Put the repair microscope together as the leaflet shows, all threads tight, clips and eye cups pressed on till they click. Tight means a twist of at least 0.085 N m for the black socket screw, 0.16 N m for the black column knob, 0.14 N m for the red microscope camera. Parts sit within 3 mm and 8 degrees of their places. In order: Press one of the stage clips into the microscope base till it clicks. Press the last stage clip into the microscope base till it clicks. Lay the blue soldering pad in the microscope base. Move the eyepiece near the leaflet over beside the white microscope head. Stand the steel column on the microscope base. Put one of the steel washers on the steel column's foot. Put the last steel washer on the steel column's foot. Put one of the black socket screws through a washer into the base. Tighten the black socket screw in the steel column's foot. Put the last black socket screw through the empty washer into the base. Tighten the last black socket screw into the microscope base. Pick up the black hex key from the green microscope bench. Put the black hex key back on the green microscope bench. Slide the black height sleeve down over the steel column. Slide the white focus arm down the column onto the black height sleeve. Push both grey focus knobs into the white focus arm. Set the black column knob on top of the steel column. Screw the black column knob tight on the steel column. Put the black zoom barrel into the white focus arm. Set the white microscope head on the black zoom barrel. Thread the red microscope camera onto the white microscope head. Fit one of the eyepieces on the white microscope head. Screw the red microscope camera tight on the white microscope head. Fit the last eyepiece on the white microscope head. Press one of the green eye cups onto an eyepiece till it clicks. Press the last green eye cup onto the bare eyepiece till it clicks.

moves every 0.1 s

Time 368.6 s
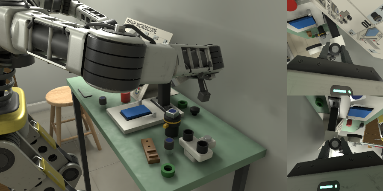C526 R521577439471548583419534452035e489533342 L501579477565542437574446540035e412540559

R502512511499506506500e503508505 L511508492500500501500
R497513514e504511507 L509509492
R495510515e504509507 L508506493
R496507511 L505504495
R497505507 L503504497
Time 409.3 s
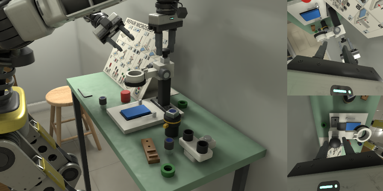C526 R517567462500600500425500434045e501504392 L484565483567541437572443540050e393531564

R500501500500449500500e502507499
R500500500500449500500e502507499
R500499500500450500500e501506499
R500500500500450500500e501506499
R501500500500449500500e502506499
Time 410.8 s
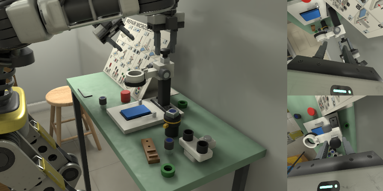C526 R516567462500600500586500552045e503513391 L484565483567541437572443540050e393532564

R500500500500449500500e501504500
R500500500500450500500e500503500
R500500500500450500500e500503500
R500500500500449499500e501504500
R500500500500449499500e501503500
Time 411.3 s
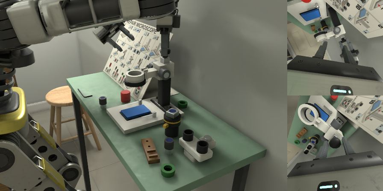C526 R516567462500600500507500600045e504515391 L484565483567541437572443540050e393532564

R500501500500450500500e501503500
R500500500500450500500e500503500
R500500500500449500500e500503500
R500500500500451500500e500503500
R500499501500462500500
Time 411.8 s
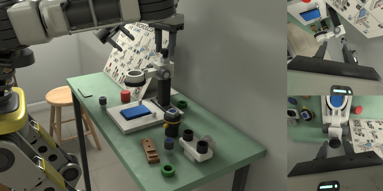C526 R516567462500600500424500565045e504516391 L484565483567541437572443540050e393532564

R500500500500474500500
R500500500500487500500
hold
hold
R500500500500500500460
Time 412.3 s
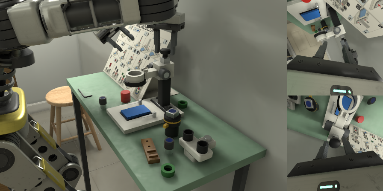C526 R516567462500600500411500545045e504517391 L484565483567541437572443540050e393532564

R500500500500500500460
R500500500500500500460
hold
R499500500500501500500
R499500500500509500500
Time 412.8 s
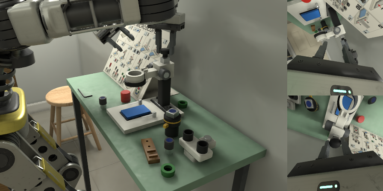C526 R517567462500600500411500546035e504517391 L484565483567541437572443540050e393532564

R499500500500519500500
R499500500500533500500
R499500500500545500500e500496500
R499500500500550500500e500494500
R499500500500551500500e499495500
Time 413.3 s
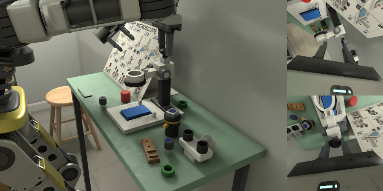C526 R517567462501600500465500594035e504516391 L484565483566541437572443540050e393531564

R499500500500551500500e499497500
R499500501501551500500e499497500
R499500501501551500500e500496500
R499500501501552500500e500497500
R499500501501552500500e499496499
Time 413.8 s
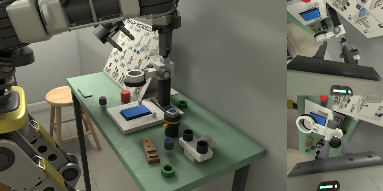C526 R517568462500600500556500583035e504514391 L484565483567541437572443540050e393531564

R499500501501551500500e499496500
R499500501501551500500e499496499
R499500501501551500500e500496499
R499500501501551500500e500496499
R499500501501551500500e499496499
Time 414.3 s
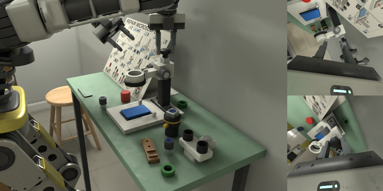C526 R517568462500600500600500502035e503512391 L484565483567541437572443540050e393531564

R499500501501551500500e499496500
R499500501501551500500e499496500
R499500501500551500500e499495500
R499500501500551500500e499495500
R499500501500550500500e499495500
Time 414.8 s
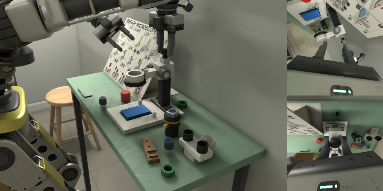C526 R517568462500600500559500420035e503509392 L484565483567541437572443540050e393531564

R499500501500550500500e498495500
R499500501500551500500e498494500
R499500501500551500500e498494500
R499500501500551500500e498494500
R499500501500551500500e498494501
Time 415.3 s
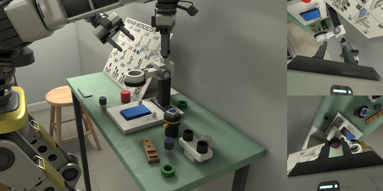C526 R517568462500600500478500402035e502506392 L484565483567541437572443540050e393532564

R499499501500550500500e498494501
R499499501500550500500e498493501
R499499501500551500500e498493501
R499499501500549500500e497493501
R499499501500538500500e497494501
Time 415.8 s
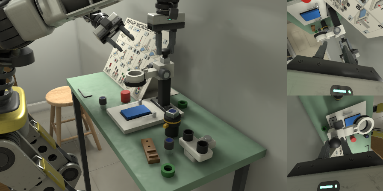C526 R517568462500600500406500467035e501503393 L484565483566541437572443540050e393532564

R499499501500526500500
R499499501500513500500
R499499501500504500500
hold
hold
R499499501500500500514
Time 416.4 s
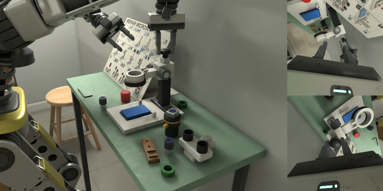C526 R517568462500600500401500484035e500502393 L484565483567541437572443540050e393532564

R499499501500500500510
hold
hold
R500500499500495500500
R500500499500486500500
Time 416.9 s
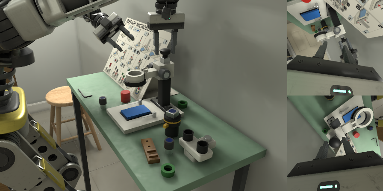C526 R516567463500600500402500481045e500502393 L484565483567541437572443540050e393532564

R500500500500474500500
R501500500500461500500
R501501500500452500500e502505498
R500500500500450500500e501504499
R500500500500450500500e502505499
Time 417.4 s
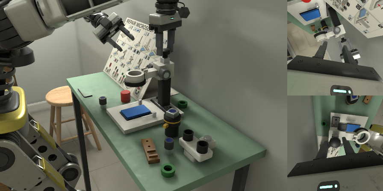C526 R516567463500600500439500421045e501505392 L484565483567541437572443540050e393532564

R500500500500449500500e502506499
R500500500500449500500e502506499
R500500500500450500500e502506499
R500500500500450500500e501505499
R500500500500449499500e501505499
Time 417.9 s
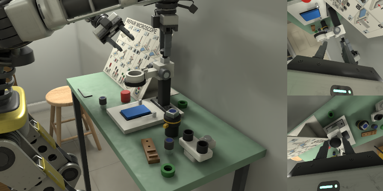C526 R516567463500600501529501404045e502508392 L484565483567541437572443540050e393532564

R500500500500449499500e501506500
R500500500499449500500e501505500
R500501500499450500500e501505500
R500500500500450500500e501504500
R500500500500449500500e501505499
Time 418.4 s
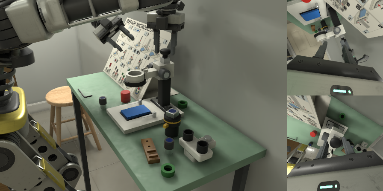C526 R516568462500600500595500469045e503511391 L484565483567541437572443540050e393532564

R500500500500449500500e501505500
R500500500500450500500e501504500
R500500500500450500500e501504500
R500500500500449499500e501504500
R501500500500449499500e501504500
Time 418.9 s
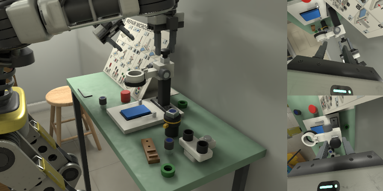C526 R516568462500600500580500559045e503513391 L484565483567541437572443540050e393532564

R500500500500449500500e501503500
R500500500500450500500e501503500
R500500500500450500500e500503500
R500500500500449500500e500503500
R500500500500449499500e500503500
